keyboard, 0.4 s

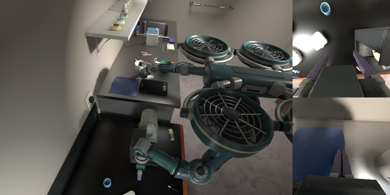R -70 767 1002, -77 62 18, 23 1 97, 3. L 24 800 297, 0 100 0, 12 0 99, 80. Camera 1694, 5 70 71, 100 -6 0

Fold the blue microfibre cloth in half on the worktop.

R> s2 x1
